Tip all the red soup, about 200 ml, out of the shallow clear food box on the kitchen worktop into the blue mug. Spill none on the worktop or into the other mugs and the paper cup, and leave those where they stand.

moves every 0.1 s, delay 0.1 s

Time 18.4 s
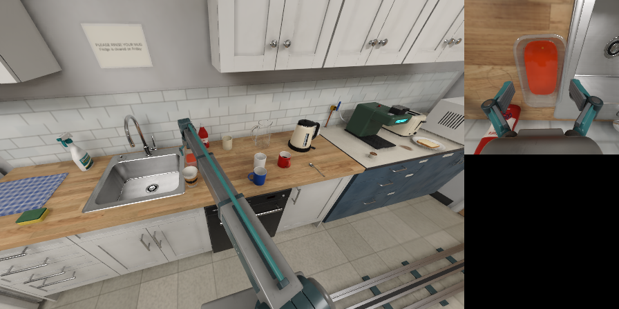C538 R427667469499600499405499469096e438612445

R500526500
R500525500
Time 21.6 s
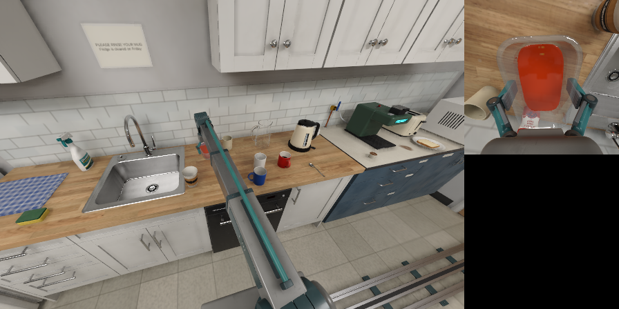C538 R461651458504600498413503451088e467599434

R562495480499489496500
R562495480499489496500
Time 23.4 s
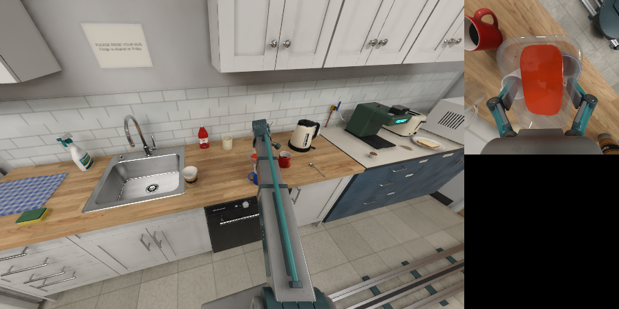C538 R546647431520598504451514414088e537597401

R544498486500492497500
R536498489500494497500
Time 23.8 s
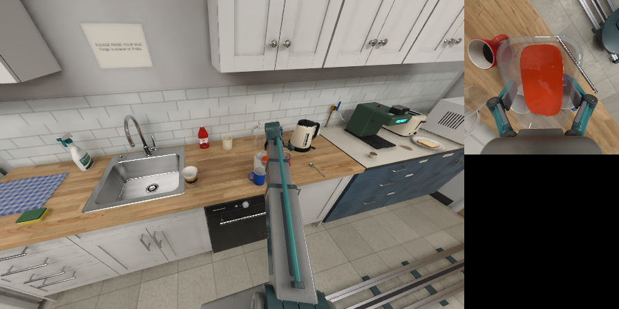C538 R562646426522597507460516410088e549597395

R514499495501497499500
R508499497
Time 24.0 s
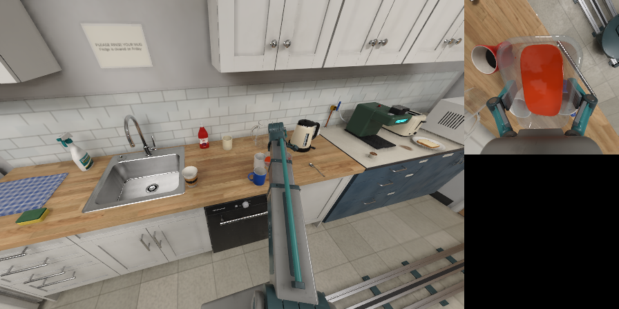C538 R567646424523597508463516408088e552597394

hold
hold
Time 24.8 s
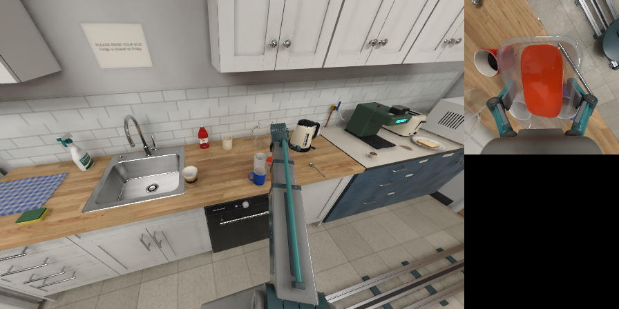C538 R569646423524597509465517408088e553597392

R498499499501500498500
R495500498502500495500
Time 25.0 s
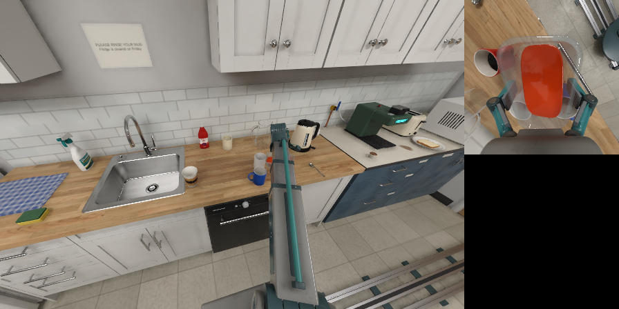C538 R569646423524597509465517408088e553597392

R492500496503500492500
R490499496504500490500
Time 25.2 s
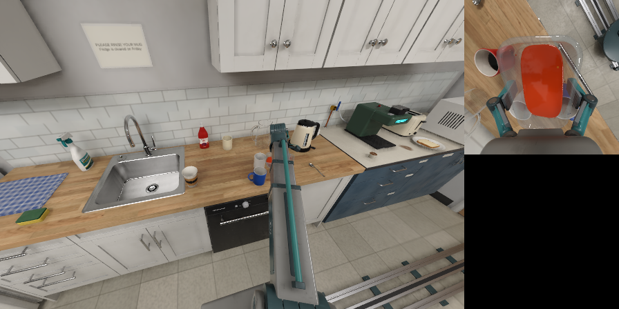C538 R569646423525596510465518408088e552597392

R490499495504500490500
R491499496504500490500
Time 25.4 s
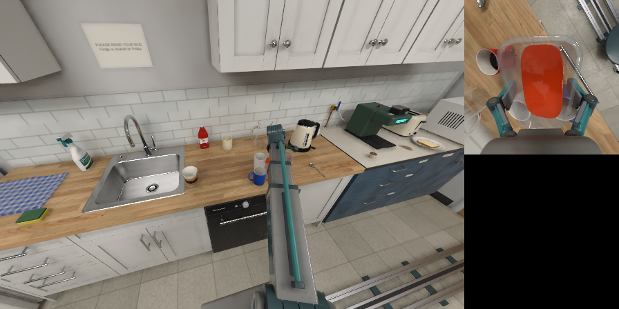C538 R567646423530595511466522408088e548598390

R493498496504500490500
R495497498505500489500
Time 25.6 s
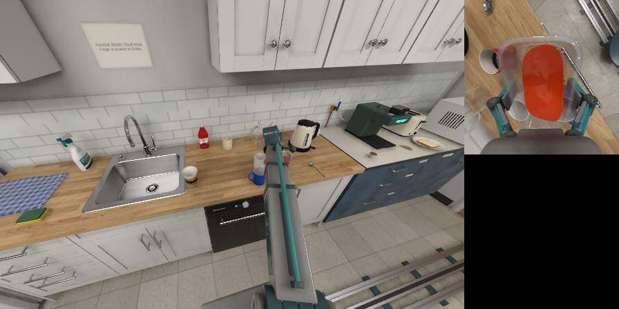C538 R566646422536592514468526409088e544599388

R497496499505500489500
R498496500505500490500
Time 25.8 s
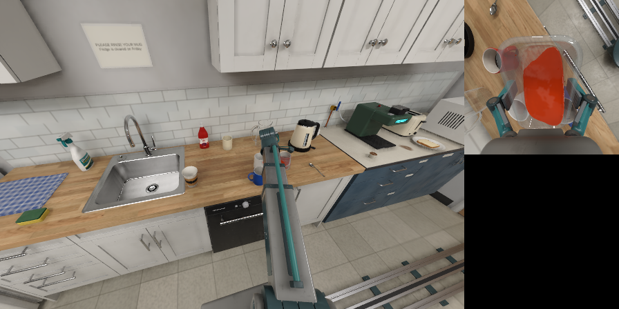C538 R565646421541590516469530410088e541601386

R499498500504500491500
R500499499503500493500
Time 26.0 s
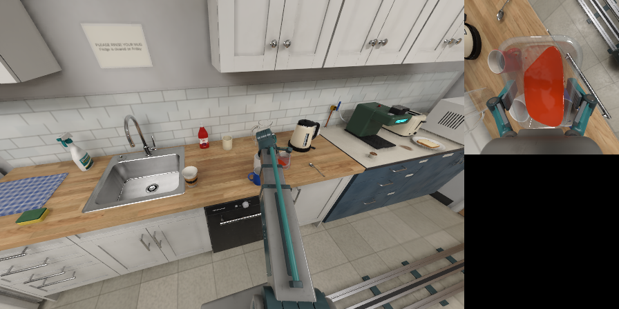C538 R564646421546587518471534411088e538602385

R500500499502500494500
R499500499502500494500
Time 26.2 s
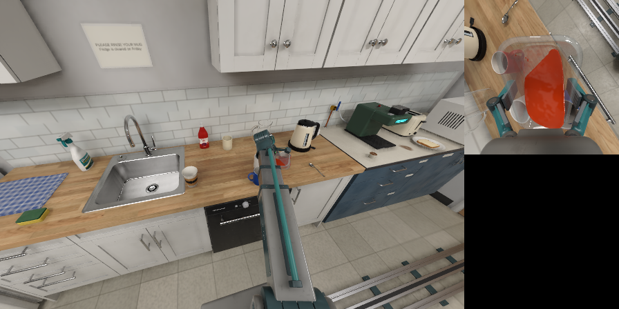C538 R564646421550584520473537411088e536603384

R499500500502500495500
R499500500502500495500
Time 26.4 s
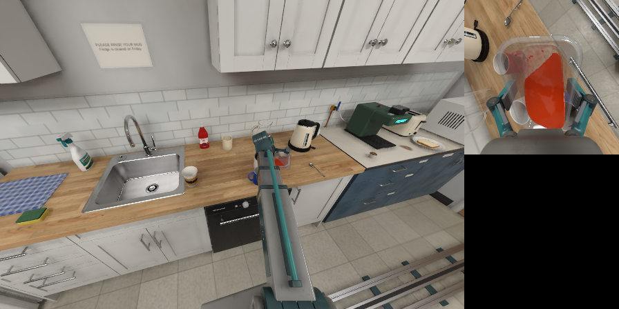C538 R564646421553582521474539412088e535604383

R500500500502500495500
R500499499502500495500
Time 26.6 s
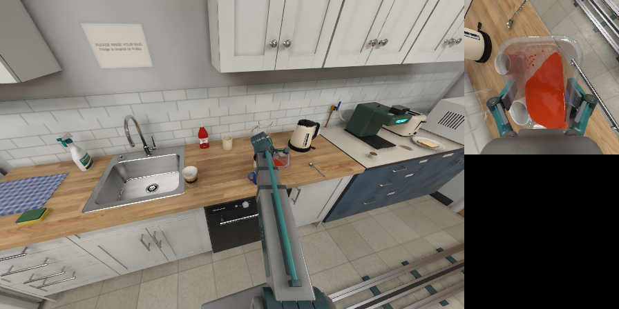C538 R564646421555581521475540412088e534605383

R499499499502500495500
R499498499502500495500
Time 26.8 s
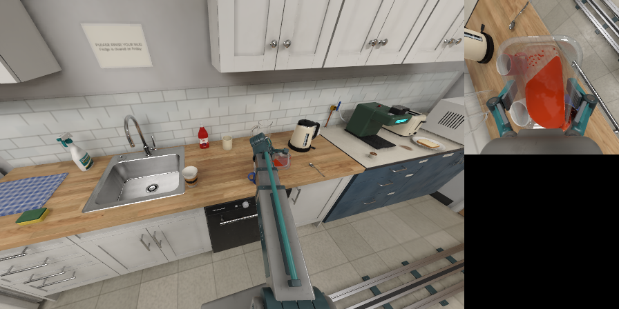C538 R564646421558579522476542413088e533606382

R499498500502500495500
R499499500502500495500
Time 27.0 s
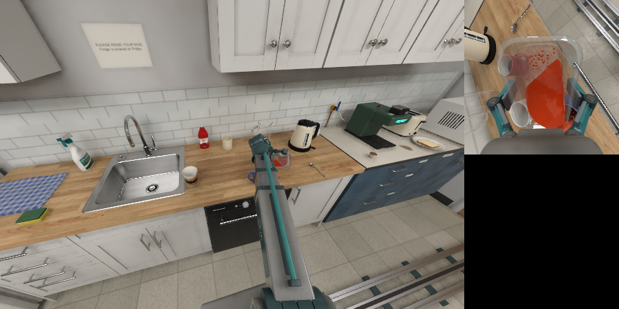C538 R564646421559577523477543413088e532607382

R499499500502500495500
R499499499502500495500
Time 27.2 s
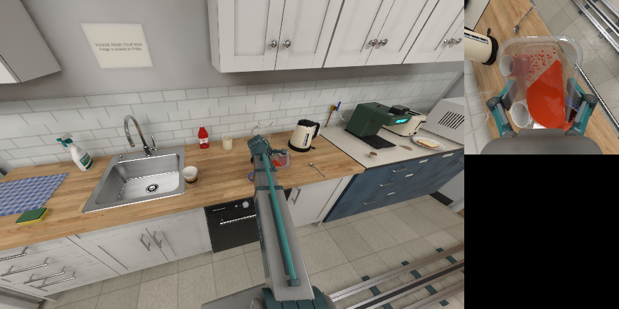C538 R564646421562575524479545413088e531608381

R499499499503500495500
R498499499503500495500
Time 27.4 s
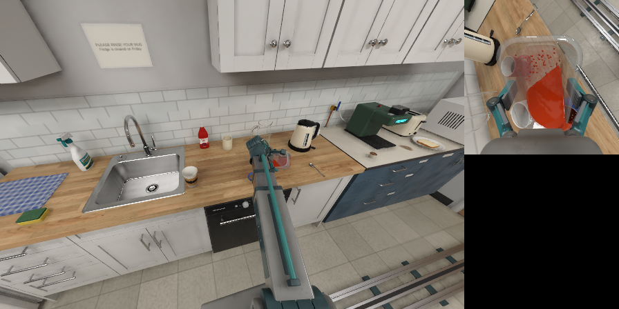C538 R564646421564573525480547414088e530608381

R498498499503500494500
R498498499502500494500
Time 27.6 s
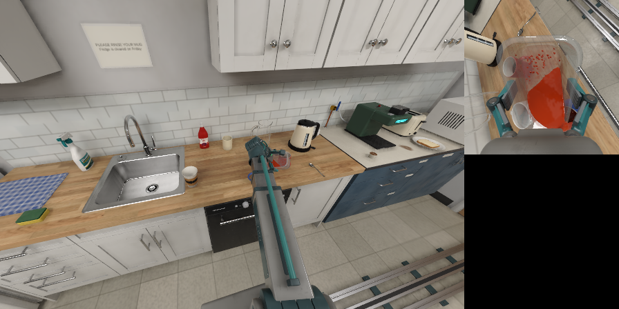C538 R564646421566571526481548415088e529610380

R498498499502500493500
R498498499502500493500
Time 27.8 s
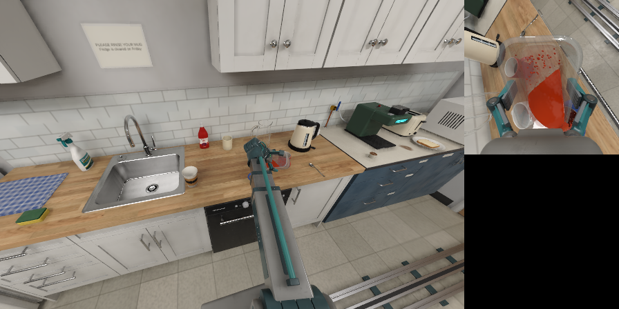C538 R563645421568568527483550415088e527611379

R497498499503500493500
R497497499503500493500
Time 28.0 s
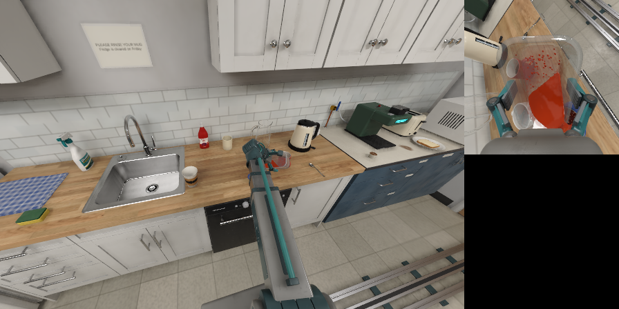C538 R563645421571565528485552416088e526612379

R496498499503500493500
R497497499503500492500
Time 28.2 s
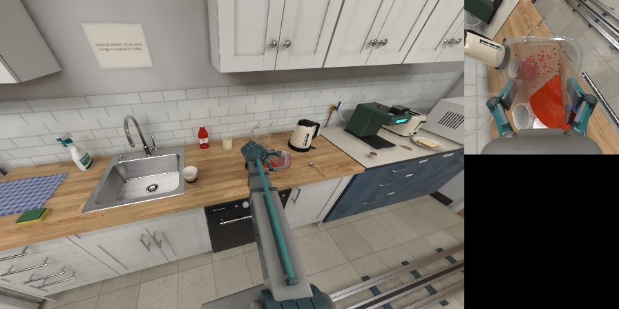C538 R563645421573562528487554417088e524613378

R496497499504500492500
R496497498504500491500
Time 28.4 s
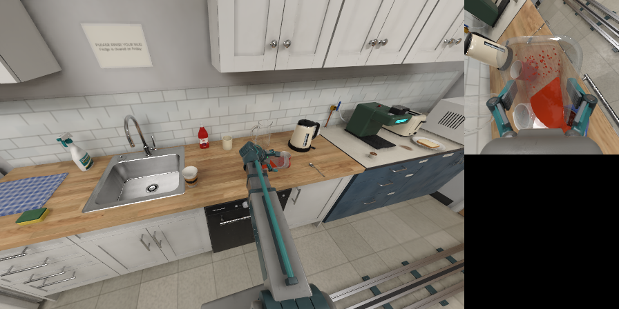C538 R562644421576558529489556418088e523615377

R495498498504500491500
R496498498504500490500
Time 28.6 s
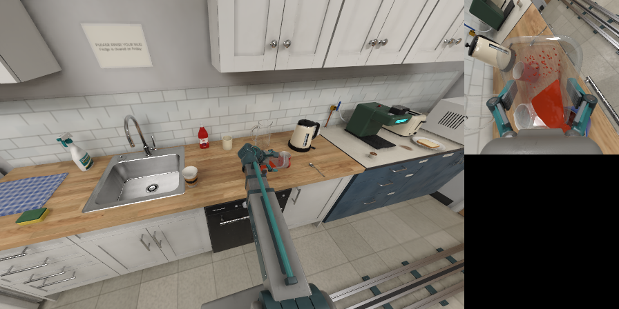C538 R562644420579554531492558419088e521616376

R496498498504500490500
R495497498504500489500
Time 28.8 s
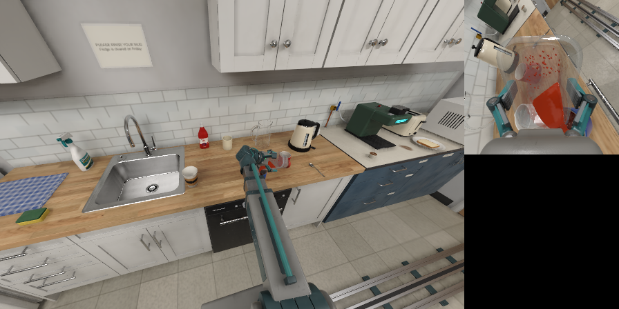C538 R561644420581549532495560420088e519618376

R493497497505500488500
R492497497505500487500
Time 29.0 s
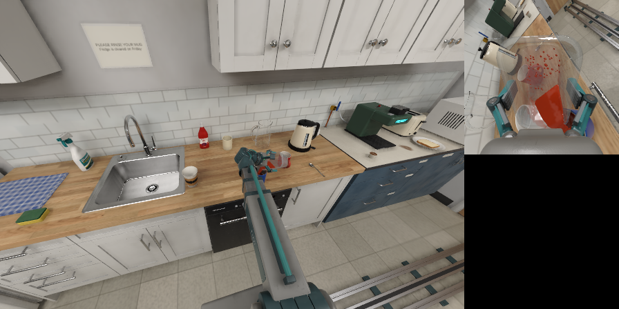C538 R560643420583545533498562421088e517621375

R492495497505500486500
R491494496505500486500
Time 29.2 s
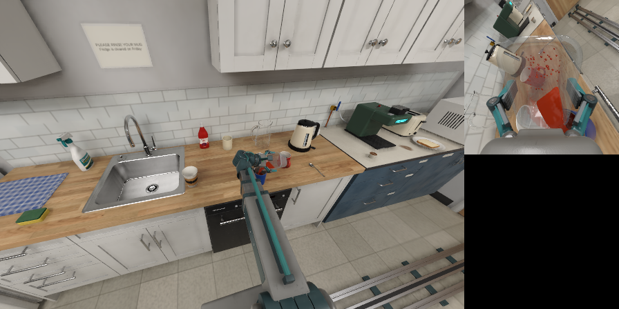C538 R559643419587536534503564424088e515623374

R490493496506500485500
R490493496506500485500
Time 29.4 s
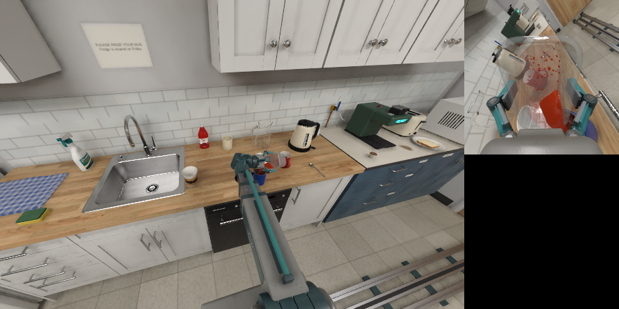C538 R558642419589528535508566425088e513626373

R489493496507500484500
R489493496507500484500
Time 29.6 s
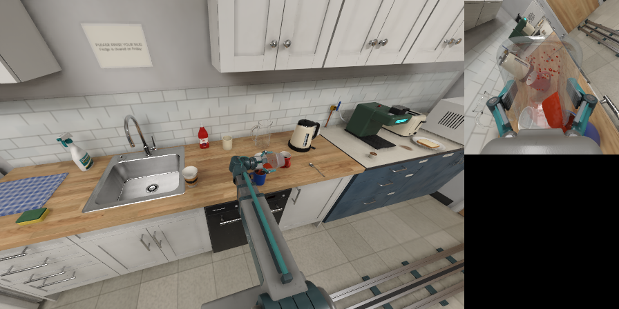C538 R556641418591520536514568428088e511630372

R488494495507500484500
R488495495506500484500
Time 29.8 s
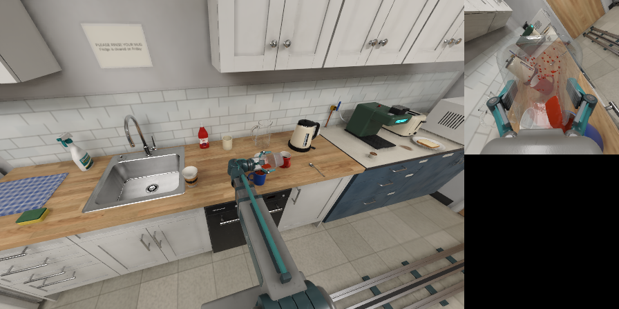C538 R555640418592513536518568429088e509633371

R489496495506500485500
R490496496505500486500
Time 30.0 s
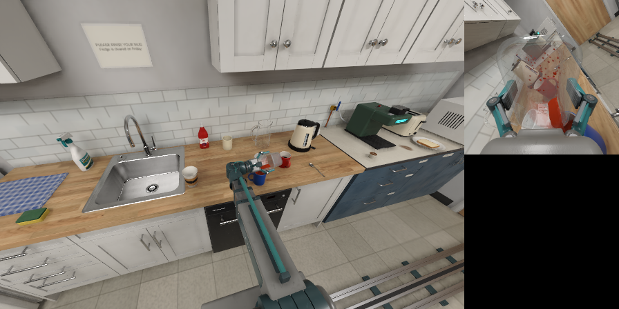C538 R553639417593503536524569432088e507637370

R492497497505500488500
R493498497504500489500
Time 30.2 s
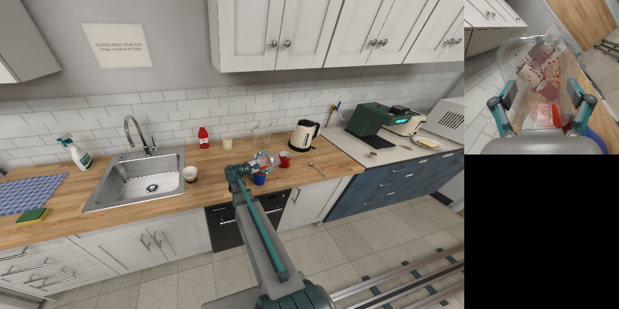C538 R551639416593492536532569435088e506640370

R495499498503500492500
R496499499502500495500
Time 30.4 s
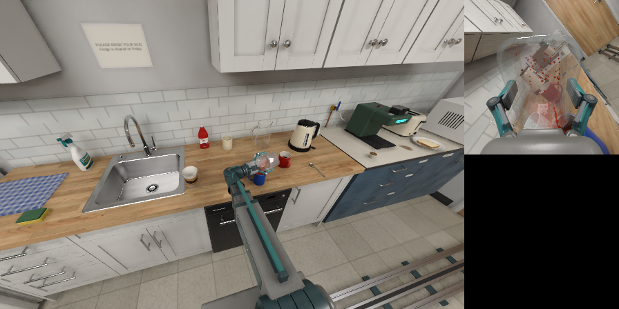C538 R550638415592485536536568437088e505643369

hold
hold
